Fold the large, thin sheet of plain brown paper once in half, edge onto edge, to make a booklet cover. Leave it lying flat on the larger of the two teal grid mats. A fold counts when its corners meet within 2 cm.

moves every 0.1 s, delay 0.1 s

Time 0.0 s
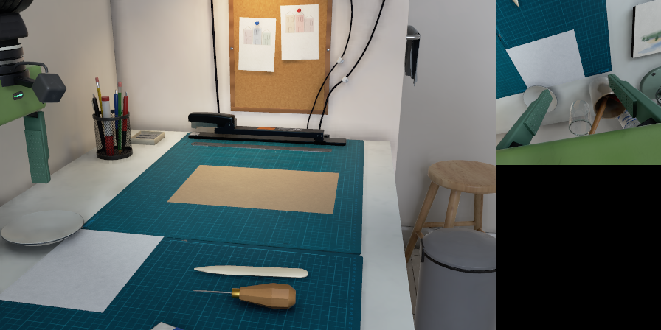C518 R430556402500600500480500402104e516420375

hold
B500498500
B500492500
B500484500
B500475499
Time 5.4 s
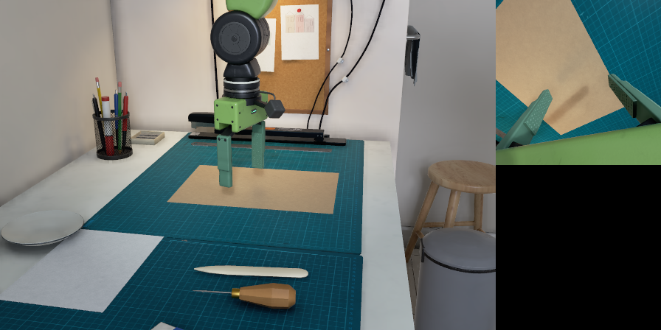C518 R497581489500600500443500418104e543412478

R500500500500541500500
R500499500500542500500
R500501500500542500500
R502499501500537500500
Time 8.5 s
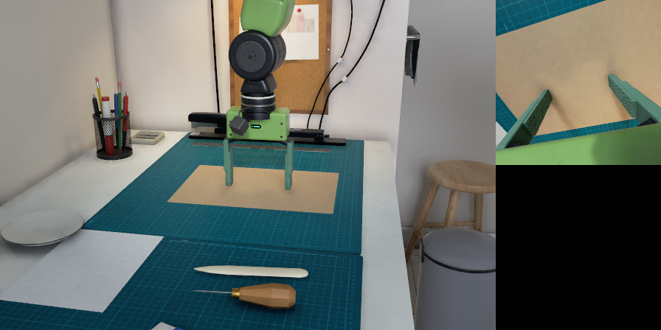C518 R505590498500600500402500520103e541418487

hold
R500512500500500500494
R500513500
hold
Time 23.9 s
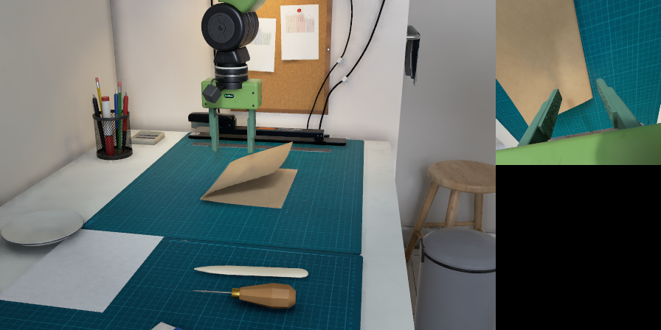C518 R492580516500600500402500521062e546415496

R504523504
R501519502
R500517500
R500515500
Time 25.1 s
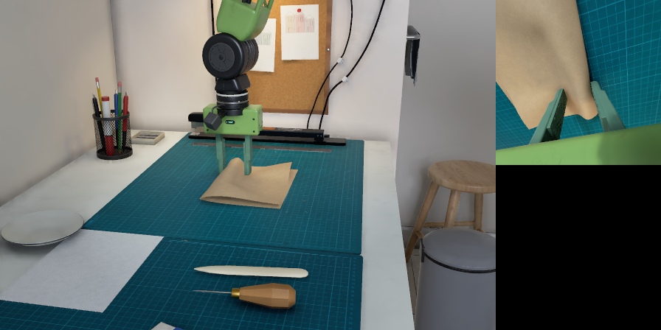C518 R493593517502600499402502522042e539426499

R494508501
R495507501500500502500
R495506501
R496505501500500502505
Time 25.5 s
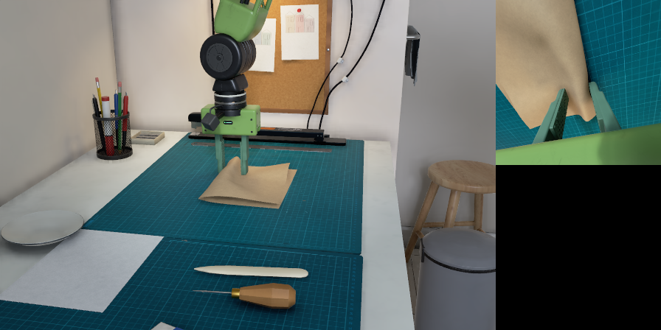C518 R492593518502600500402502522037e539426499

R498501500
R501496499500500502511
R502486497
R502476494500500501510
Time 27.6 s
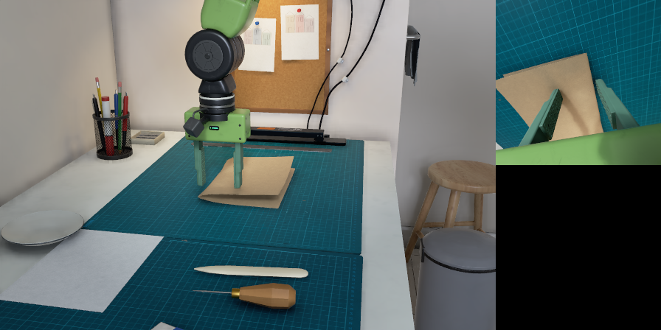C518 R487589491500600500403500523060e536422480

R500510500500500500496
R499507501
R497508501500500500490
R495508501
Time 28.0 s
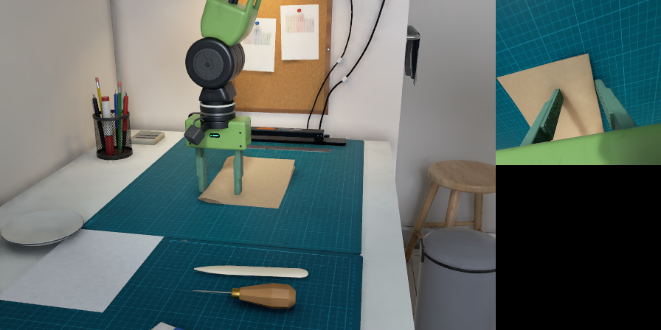C518 R487592491501600500403501523057e534424480

R496508501500500501490
R495508501
R495508501501500502492
R495508501
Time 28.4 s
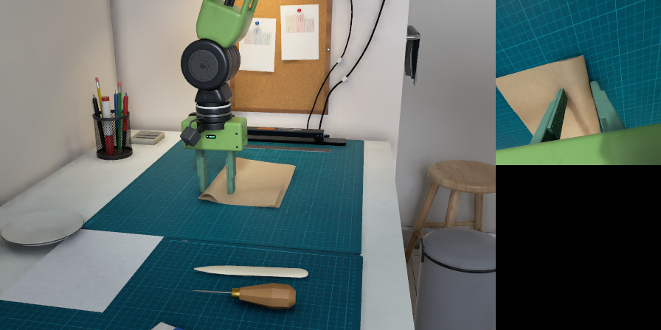C518 R485593492502600499403502523042e533426480

R495507501
R496506501
R497505501500500502505
R498501501
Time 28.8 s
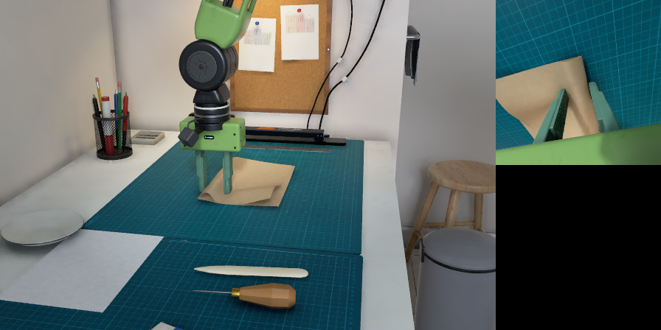C518 R484593492502600500403502523037e533426480

R500495501500500502514
R504486502501496501500
R505478506501492501515
R501476515500487500500
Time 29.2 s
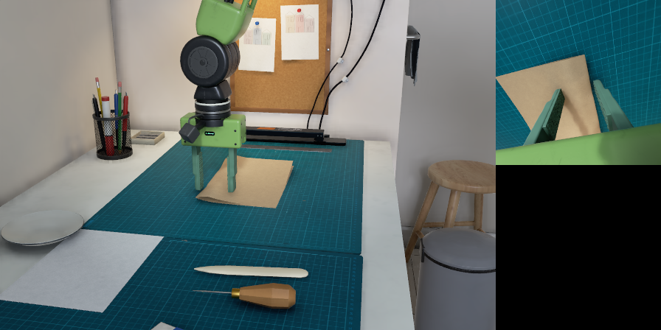C518 R485590492500600500402500521052e535423480

R497479524500483500519
R496487530500482500500
R498493529500480500522
R499497520500472500500
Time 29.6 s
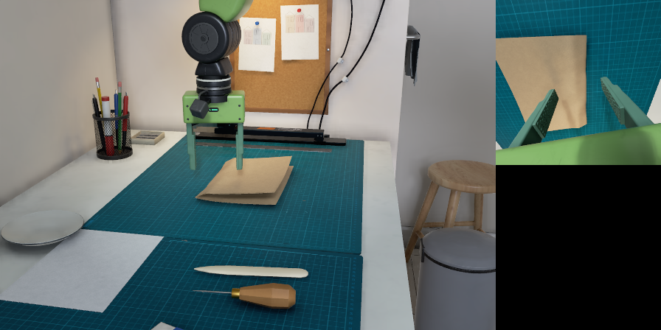C518 R484582501500600500400500498078e540418485

R500499507500463500500
R499500500500462500511
R499501500500466500500
R500500500500470500500
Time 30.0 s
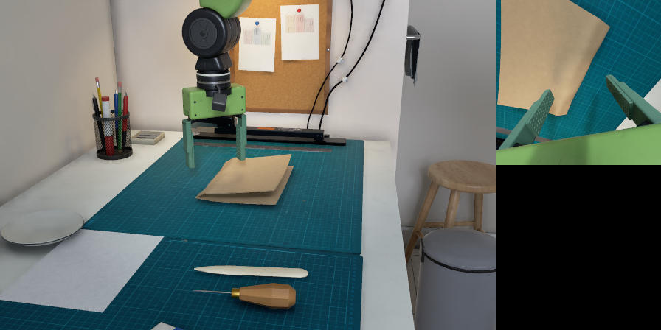C518 R484581506500600500412500452101e541418488

R500500500500472500500
R500500500500470500500
R500500500500465500500
R500500500500462500500
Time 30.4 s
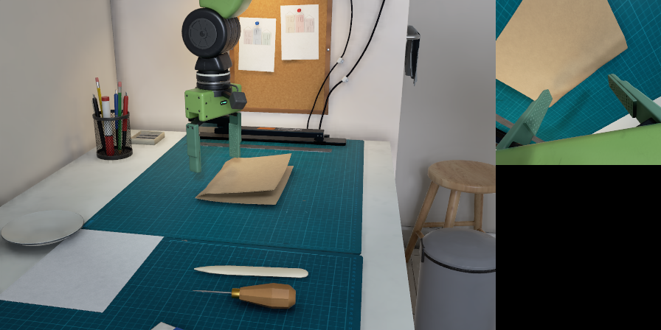C518 R484581506500600500442500419104e541418488

R500500500500472500500
hold
hold
hold
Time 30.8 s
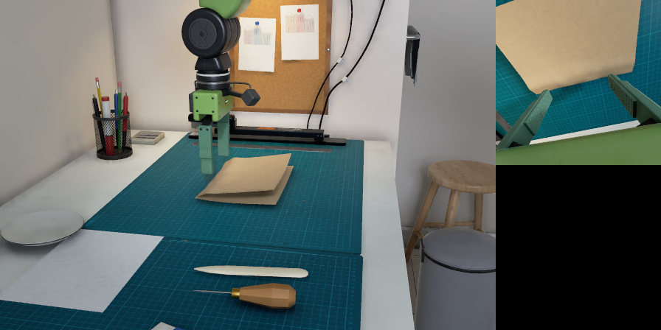C518 R484581506500600500477500403104e541418488

R500508499500500500500
R499515499
R499517499
R500514499
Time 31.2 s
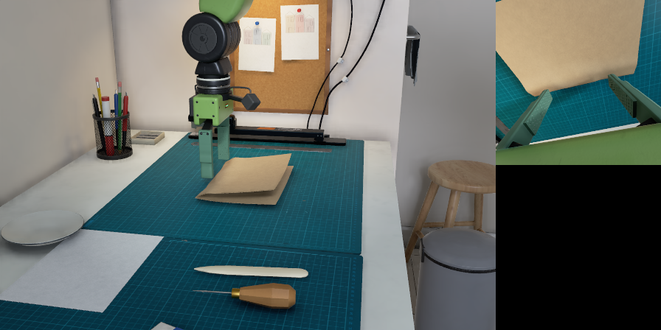C518 R484584506500600500477500403104e539421489

R500512500
R500511500
R500510500
R500509500
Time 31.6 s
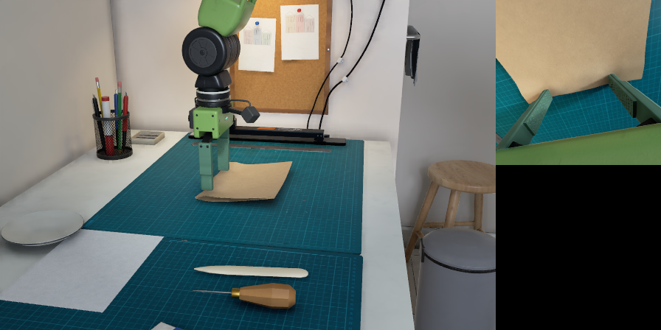C518 R484589506500600500477500403104e537424489

R500508500
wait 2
R500503500
R500497500
R500486500
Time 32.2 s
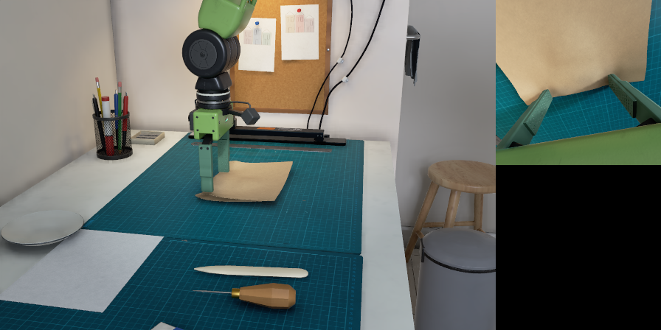C518 R484590506500600500477500403104e537425489

R501474500
R502463499
R503456499
R506455499
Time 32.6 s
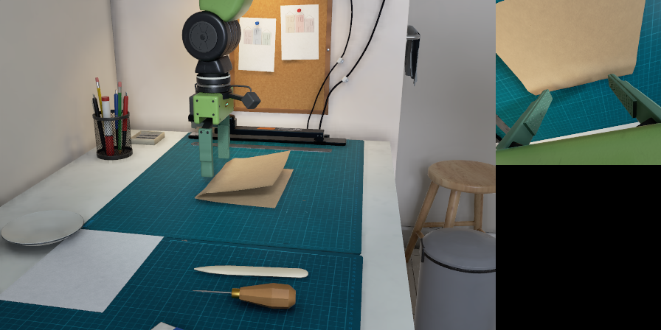C518 R484580506500600500477500403104e541418488

R508458499
R508467498
R507477498
R504489499
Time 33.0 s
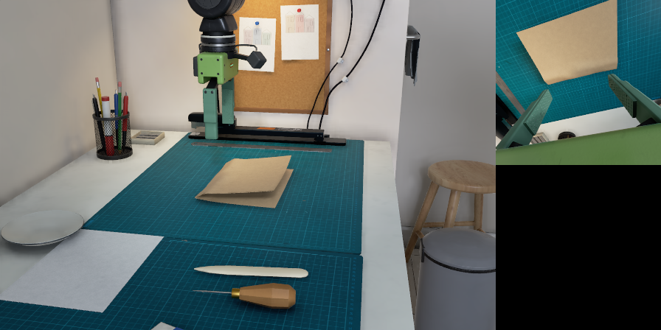C518 R487562505500600500477500403104e551405485

R501496500
R500500500
hold
hold
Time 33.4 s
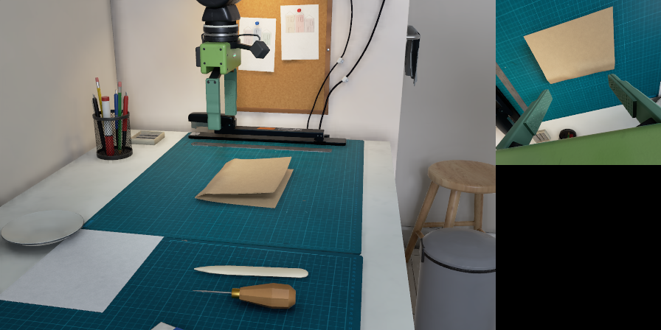C518 R488559505500600500477500403104e553402485

hold
hold
hold
hold
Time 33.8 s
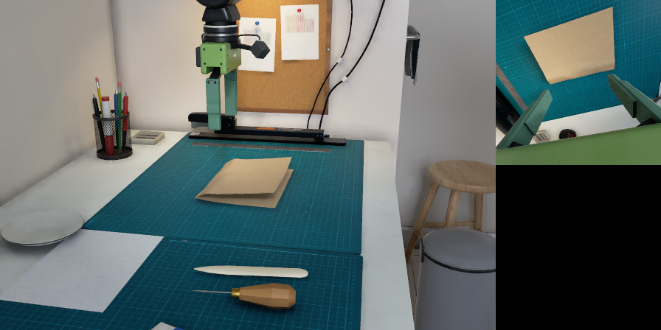C518 R488559505500600500477500403104e553402485

hold
R507504498
R515508496
R523514495
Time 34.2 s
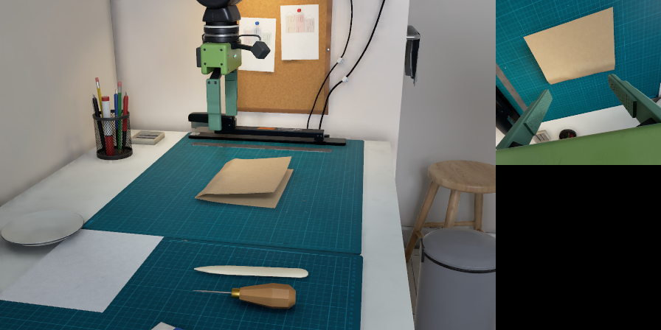C518 R489560504500600500477500403104e553402485

R527518494
R529524494
R527527494
R521529495
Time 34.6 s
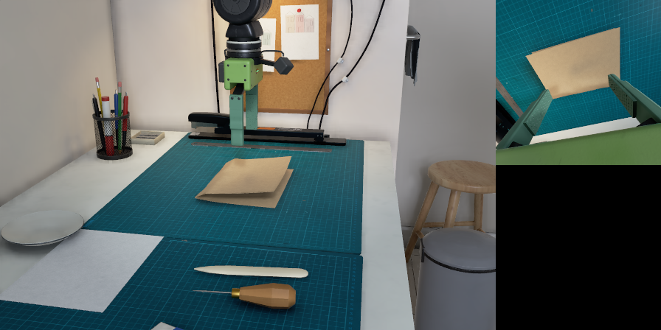C518 R500568502500600500477500403104e553403485

R515528496
R509525498
R504522499
R502520499
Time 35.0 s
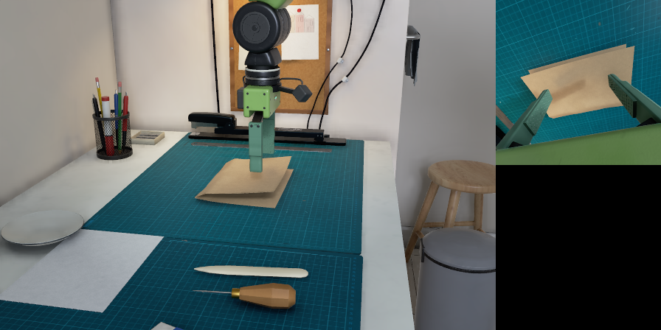C518 R507579500500600500477500403104e548409487

R501518500
R500516500
R500512500
R500509500
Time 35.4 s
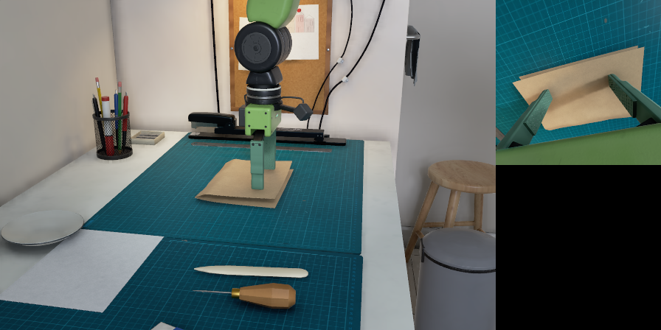C518 R507587500500600500477500403104e544415489

R500508500
R500505500
hold
R500504500
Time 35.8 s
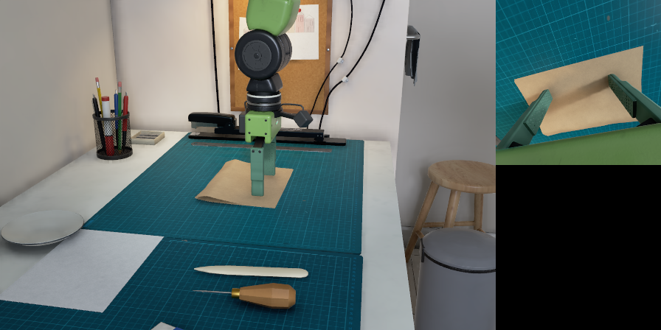C518 R507590500500600500477500403104e542417489

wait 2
R500501500
R500499500
R500496500
R500493500
R500491500
R500488500
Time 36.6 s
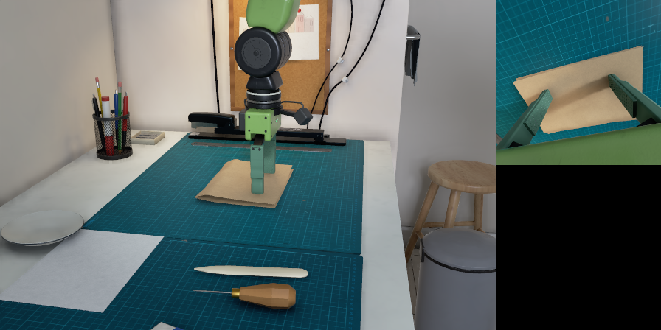C518 R507588500500600500477500403104e543415489

R499482500
R497475501
R493467501
R490461502
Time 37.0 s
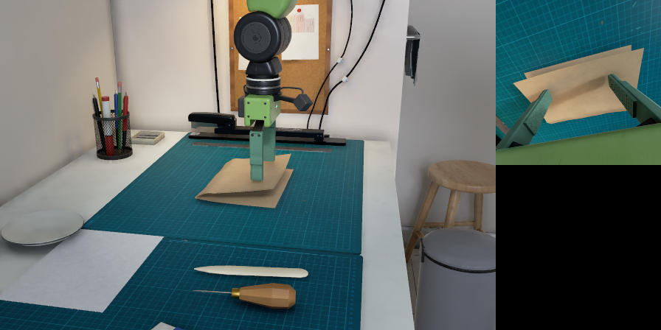C518 R507581500500600500477500403104e547410487

R487460503
R486464504
R487474503
R490483502
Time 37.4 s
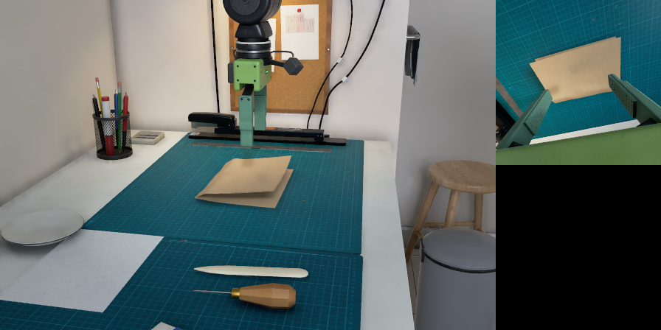C518 R502565502500600500477500403104e555400485

R494493501
R498498501
hold
hold
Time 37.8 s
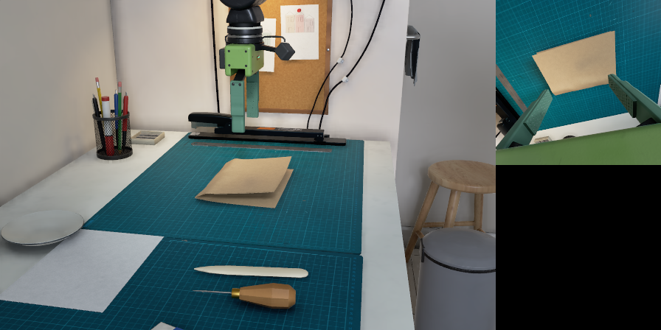C518 R499560502500600500477500403104e557398484

R498505503500503500494
R496509507500506500485
R494514512500510500500
R493517514500513500486
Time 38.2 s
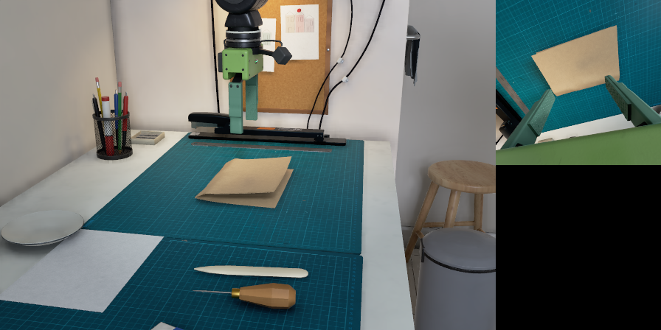C518 R498563504500600500471500404089e556400485

R491519516500514500500
R491520516500515500486
R492519516500515500500
R492519515500513500492
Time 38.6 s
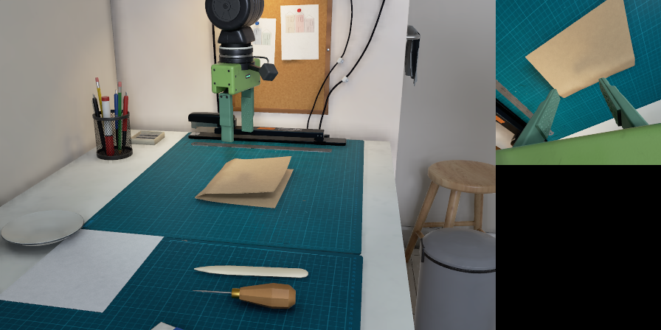C518 R494570511500600500451500413068e551407490

R493517513500511501500
R494514512501508501500
R495512510501504500500
R495510508500504500500
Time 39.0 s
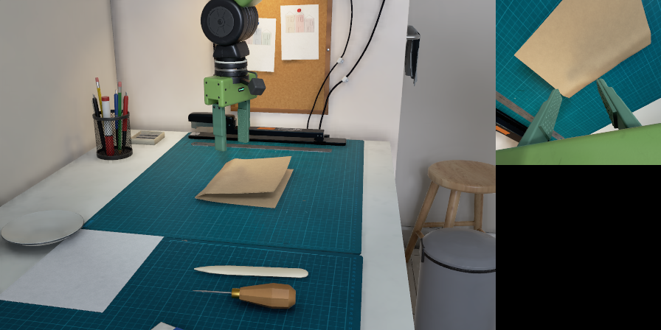C518 R492577516500600500439500421063e547414495

R498505505500517500500
R500501502500532500500
R500500500500540500500
R500500500500542500500
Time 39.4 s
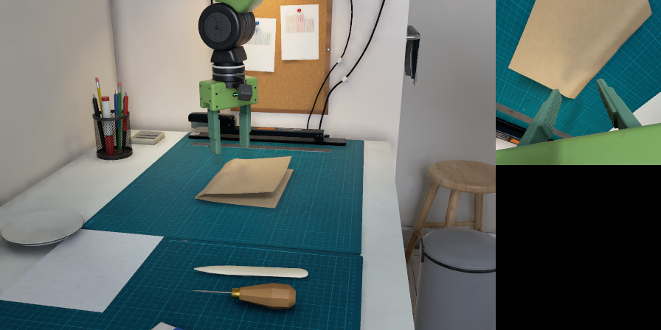C518 R491579518500600500417500444063e545416497

R500500500500541500500
R500500500500541500500
R500500500500541500500
R500500500500532500500
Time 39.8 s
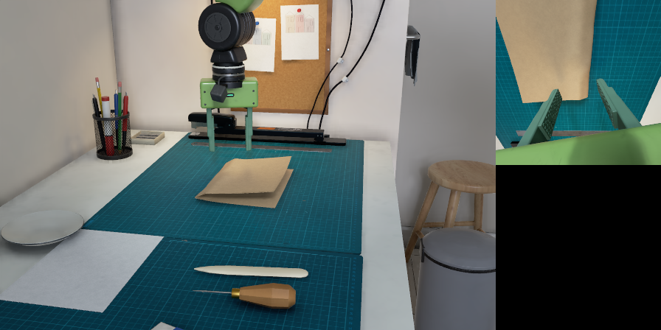C518 R491579518500600500400500502063e545416497

R500500500500516500500
hold
hold
hold
R501509498500500500497
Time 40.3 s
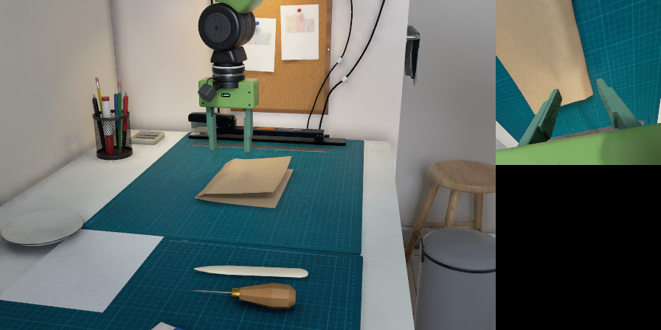C518 R491579518500600500403500524063e545416497

R502519497
R502523498
R501520499
R501516500
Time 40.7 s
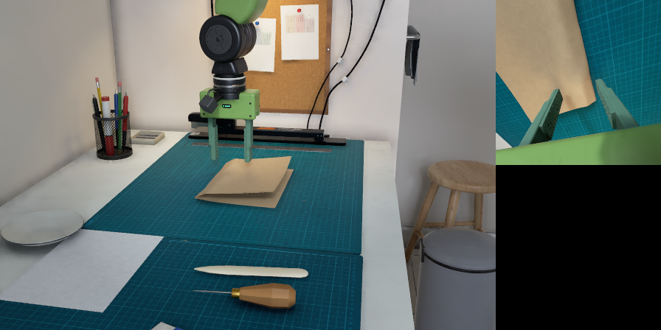C518 R491586517500600500403500524060e543421498

R500514500
R500511500
R499510500500500500496
R499507500
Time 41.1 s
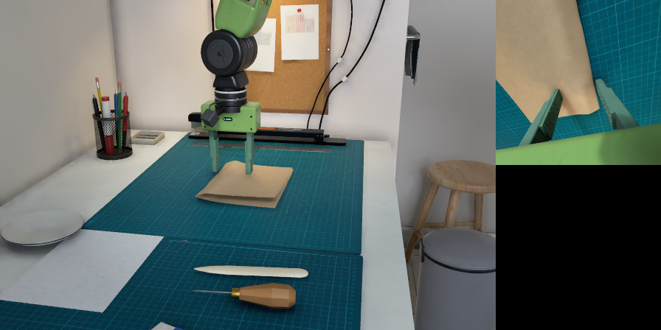C518 R492592517500600500403500524060e540425499

R498507500500500501490
R496508501500500501490
R495508501500500500490
R495508501
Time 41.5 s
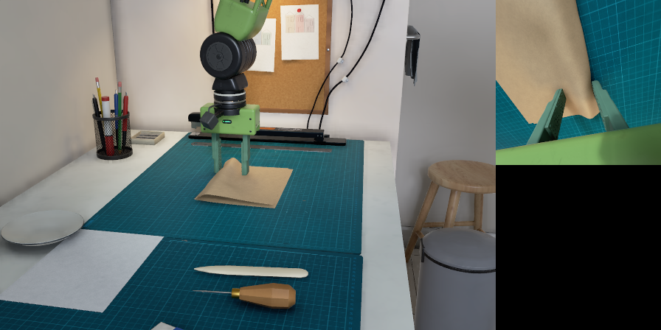C518 R491592517500600500403501524046e539426499

R495507501500500501495
R494508501
R495508501
hold
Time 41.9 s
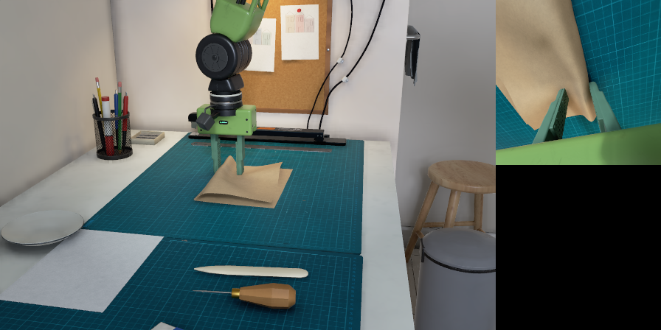C518 R490593518502600500403502524037e538427499

hold
hold
R496506501
R496505501501500502505
R498501500
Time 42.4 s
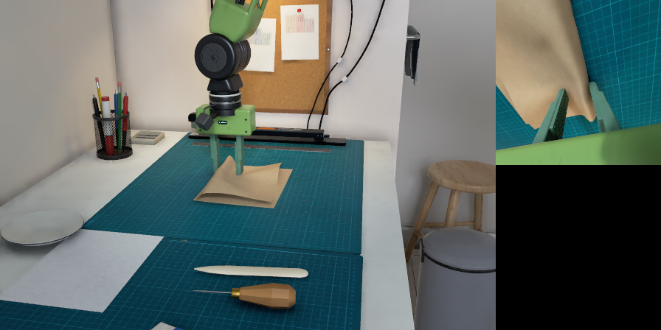C518 R489593518502600499403502524037e538427499

R501496499500500502513
R503486497
R502476494500500501510
R500474484
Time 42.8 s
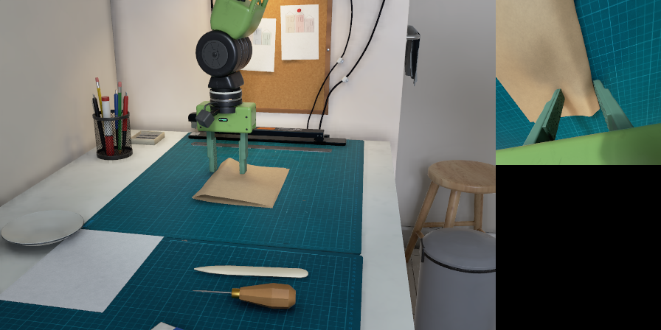C518 R490590517501600500403501524052e540425498

R496478474
R491486461
R487494454
R487502456
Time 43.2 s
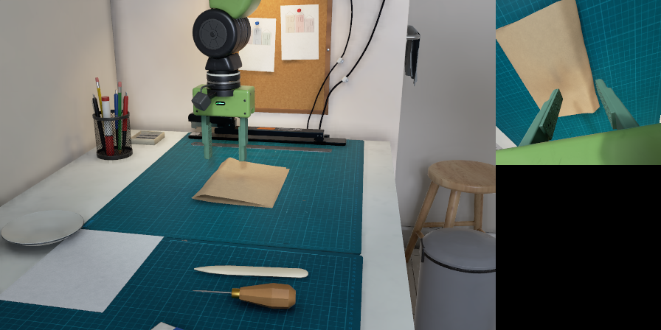C518 R488581507500600500403500524060e542417489

R490506464
R495506480
R498502493
R500500500
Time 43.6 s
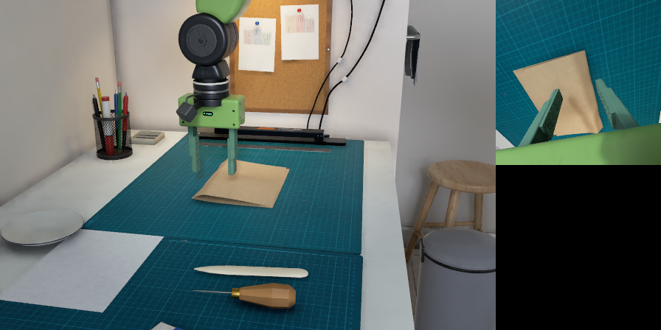C518 R484583492500600500403500524060e538418479

hold
hold
hold
R500490500500500500515
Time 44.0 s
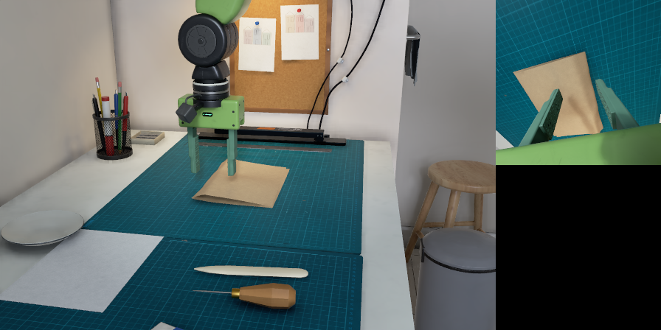C518 R484583492500600500403500524060e538418479

R500479500500500500532
R501467500
R502462500500500500535
R503460500
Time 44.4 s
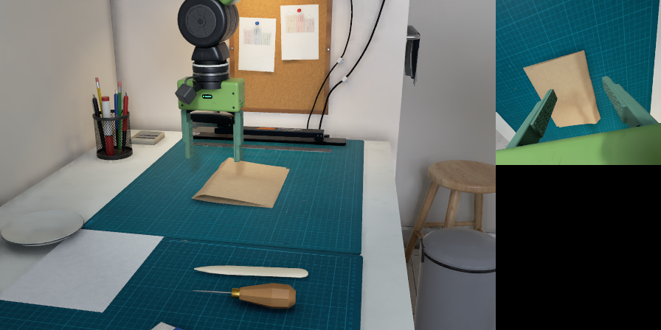C518 R484572492500600500403500524090e543413478

R503464500
R502474500
R502483499
R501492499
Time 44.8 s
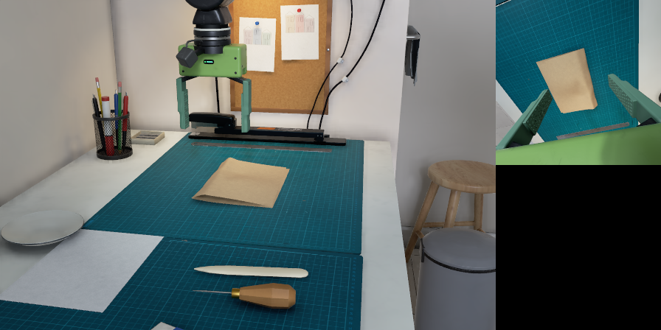C518 R485559492500600500403500524104e551402476

R500498500
hold
hold
hold
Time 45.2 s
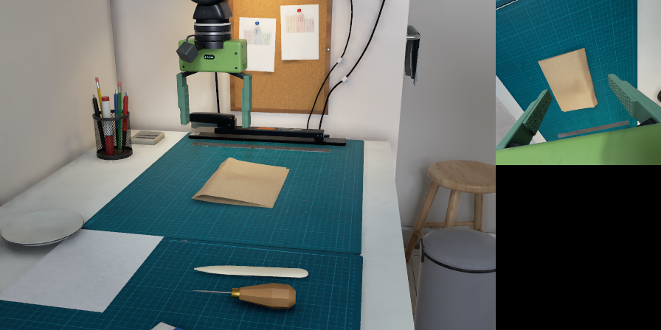C518 R485558492500600500403500524104e552401476

hold
hold
hold
hold
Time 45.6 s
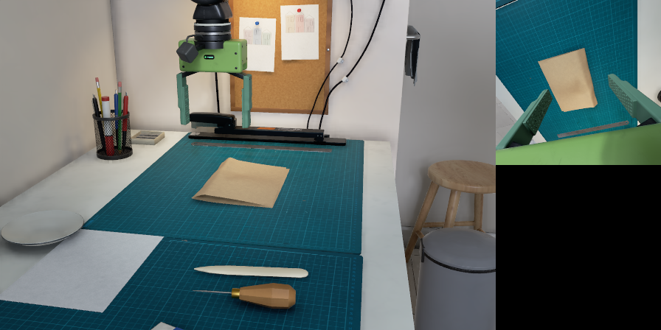C518 R485558492500600500403500524104e552401476

done
